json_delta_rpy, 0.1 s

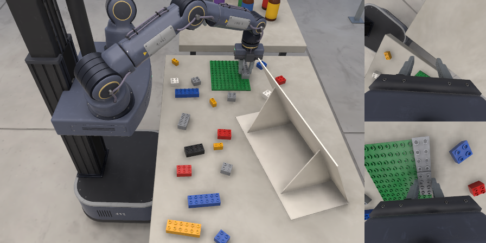R 564 136 29, 0 0 -100, 100 0 0, 30. L 366 335 122, 0 0 -100, 82 57 0, 55. Base. Camera 328 -894 851, -2 67 -75, 100 3 0

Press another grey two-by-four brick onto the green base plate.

{"right": {"position": {"x": -0.1, "y": 0.4, "z": -1.0}, "grip": 0.01}}
